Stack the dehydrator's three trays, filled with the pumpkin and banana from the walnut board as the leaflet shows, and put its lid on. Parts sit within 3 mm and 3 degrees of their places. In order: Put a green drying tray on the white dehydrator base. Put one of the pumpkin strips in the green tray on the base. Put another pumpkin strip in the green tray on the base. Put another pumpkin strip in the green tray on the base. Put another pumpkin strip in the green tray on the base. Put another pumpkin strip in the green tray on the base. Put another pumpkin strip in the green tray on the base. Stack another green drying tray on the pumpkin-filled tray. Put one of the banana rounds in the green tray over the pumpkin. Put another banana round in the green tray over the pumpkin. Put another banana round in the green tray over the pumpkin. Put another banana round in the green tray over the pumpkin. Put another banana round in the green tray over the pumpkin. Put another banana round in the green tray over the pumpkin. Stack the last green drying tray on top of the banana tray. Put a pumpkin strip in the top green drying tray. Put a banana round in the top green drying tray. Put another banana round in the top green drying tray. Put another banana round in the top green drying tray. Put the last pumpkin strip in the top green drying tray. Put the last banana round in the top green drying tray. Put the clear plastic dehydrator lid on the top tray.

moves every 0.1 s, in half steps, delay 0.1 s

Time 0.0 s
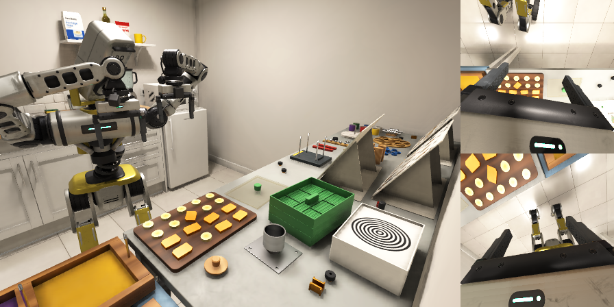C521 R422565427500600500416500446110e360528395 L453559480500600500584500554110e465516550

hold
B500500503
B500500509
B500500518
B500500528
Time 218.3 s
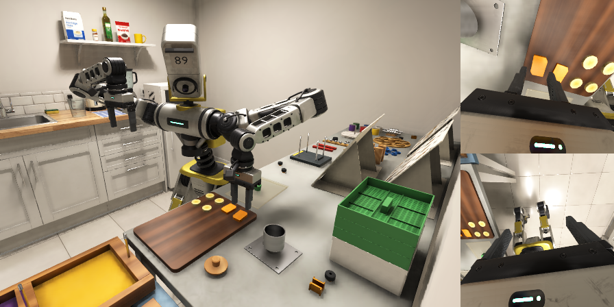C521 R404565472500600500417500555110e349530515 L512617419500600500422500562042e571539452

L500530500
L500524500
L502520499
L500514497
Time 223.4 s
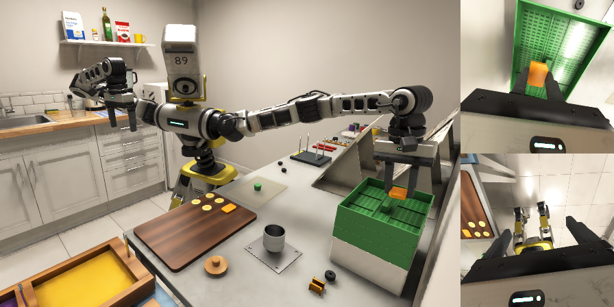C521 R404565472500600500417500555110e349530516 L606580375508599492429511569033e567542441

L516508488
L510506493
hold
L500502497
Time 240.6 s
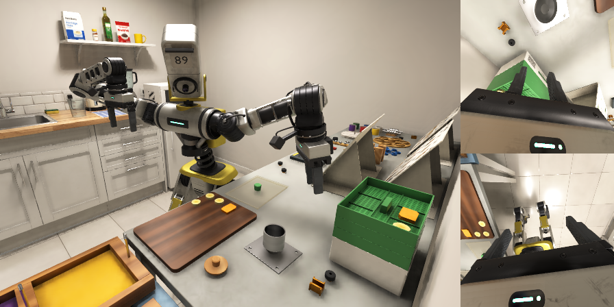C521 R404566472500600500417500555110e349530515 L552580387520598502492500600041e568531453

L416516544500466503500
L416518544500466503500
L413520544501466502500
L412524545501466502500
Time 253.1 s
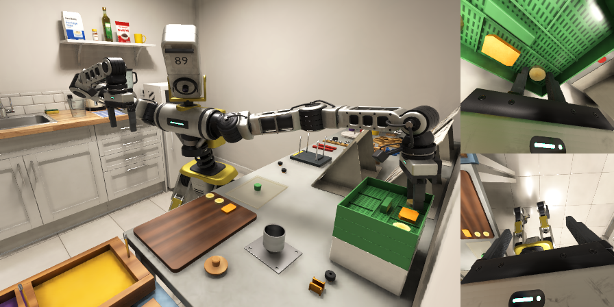C521 R404565472500600500417500555110e349530515 L622592385517598494534500594036e572548447

L500492500
L500486500
L498480501
L498474501
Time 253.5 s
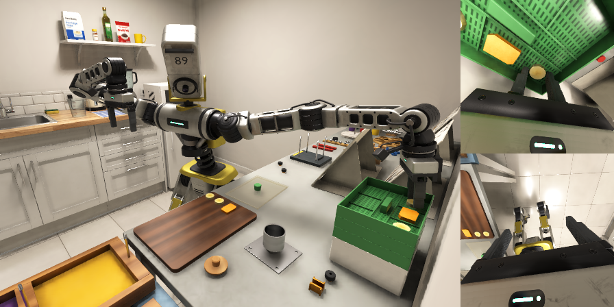C521 R404565472500600500417500555110e349530515 L622590385517598494534500594036e572547446

L500468500
L500466500
L502466499
L492470503500498500503e499494498
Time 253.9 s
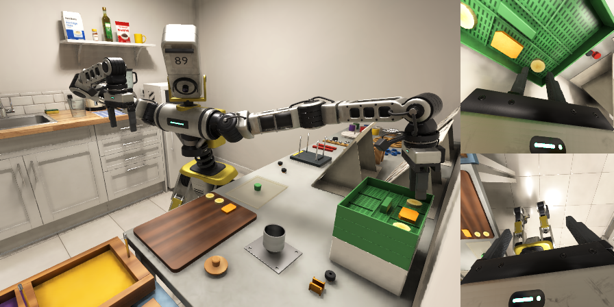C521 R404565472500600500417500555110e349530515 L622583385517598494534500594036e570544444

L474480509500492500500
L456486518498486501500
L438492523500482503500
L422498525499476506500
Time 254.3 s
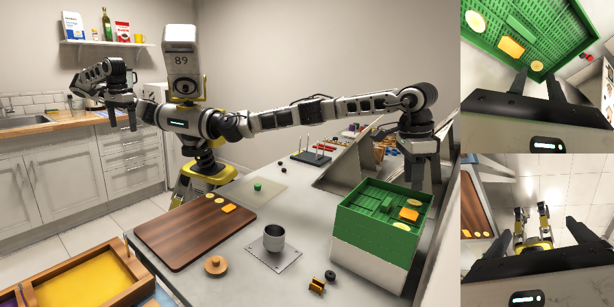C521 R404565472500600500417500555110e349530515 L615578387518598494527501596039e573543453

L408504523500472507500
L403504520500468507505
L401504514500466507500e500480530
L398504510498466507500
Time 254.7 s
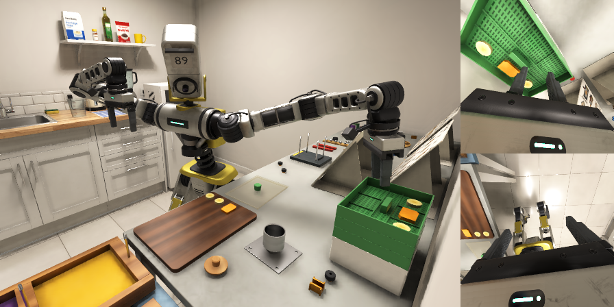C521 R404565472500600500417500555110e349530515 L596579392515599497506502600044e575540463

L399504508498466507497
L398504506499468508500
L398506506500470507500
L397508509500470507500
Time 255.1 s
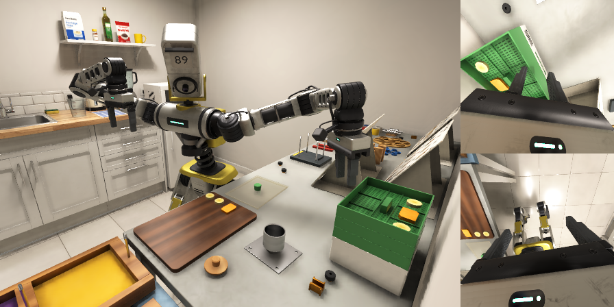C521 R404565472500600500417500555110e349530515 L571580394511599500479503598041e574538465

L397510509498472507500
L399512508498472507500
L399516508500472507500
L399520508500474507500
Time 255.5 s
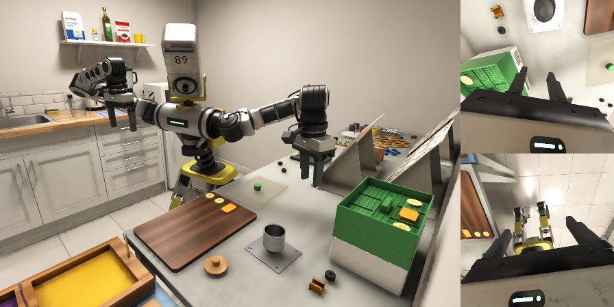C521 R404565472500600500417500555110e349530515 L552582396507600500460503592041e573537461

L399522508499476506500
L402524508499476506500
L403528507499476506500
L409528508499476506500
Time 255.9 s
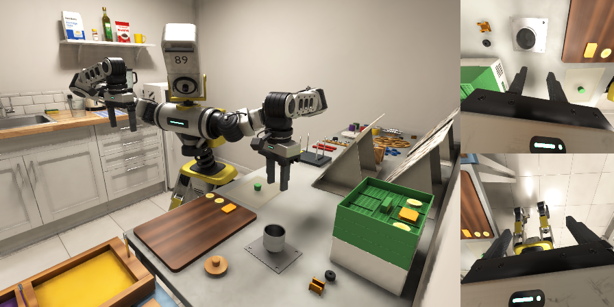C521 R404565472500600500417500555110e349530515 L530587397504600501444502583041e572539453

L418526506499480506500
L429524505498484504500
L441520504500486503500
L452516503500488503500
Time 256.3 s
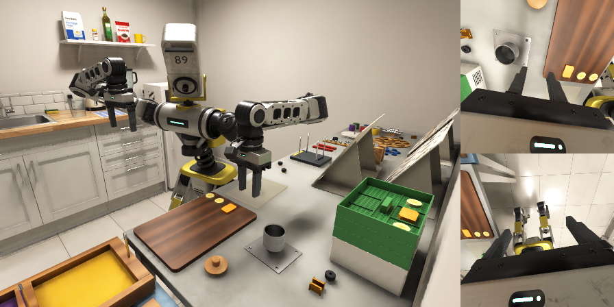C521 R404565472500600500417500555110e349530515 L512593399501600500432500573041e569545442

L461512501500492503500
L474508502501494502500
L483506500e492528479
L490504500500498500500
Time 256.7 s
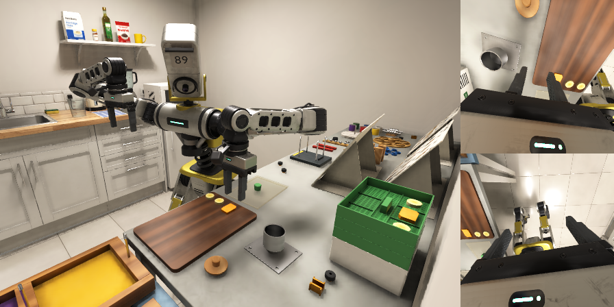C521 R404565472500600500417500555110e349530515 L506595399500600501428500570041e567551435

hold
L500500500
hold
hold
B496500500
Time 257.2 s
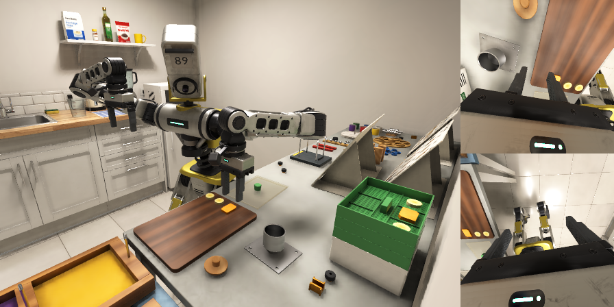C521 R404565472500600500417500555110e349530515 L505595399500600500428500570041e567552435

B483500500
B467500500
L504498505498500501500 B455500500
B451500500
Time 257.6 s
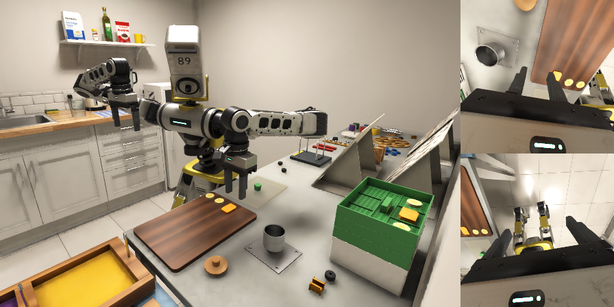C521 R409565480500600500417500555110e356530526 L510595407500600500428500570041e574552445

B456500501
B468500501
B485500500
hold
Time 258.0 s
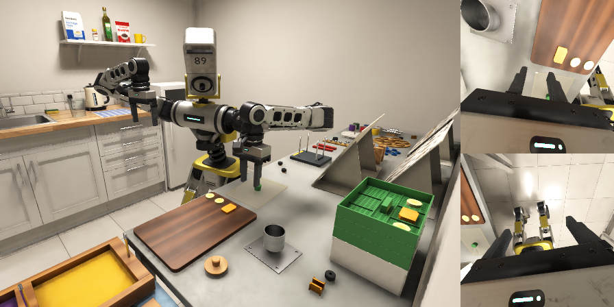C521 R419565495500600500417500555110e364530538 L520595422499600500428500569041e582552458

hold
hold
hold
hold
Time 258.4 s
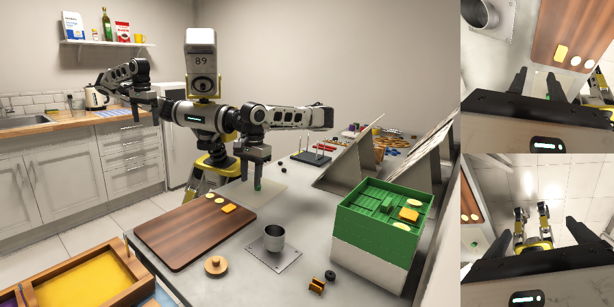C521 R418565494500600500417500555110e364530537 L520595421500600500428500569041e581552457

hold
L495504504
L489508506
L480512510e492512486
L473518515e491504484
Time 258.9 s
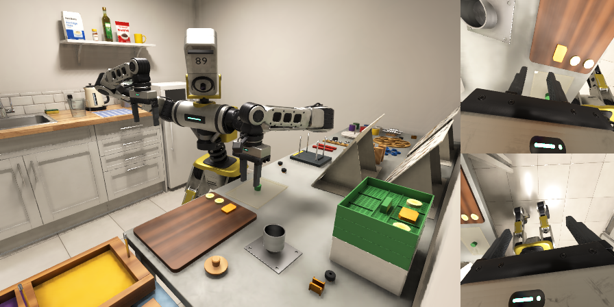C521 R418565494500600500417500555110e364530537 L518596422500600500428500570041e581553455

L464526522e486478488
L453532527
L441540538
L434542546
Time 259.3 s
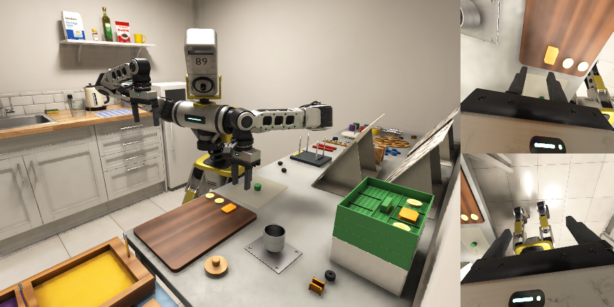C521 R418565494500600500417500555110e364531537 L509602427500600500428500569041e576544452

L436542552
L444538549
L458538538
L473540527
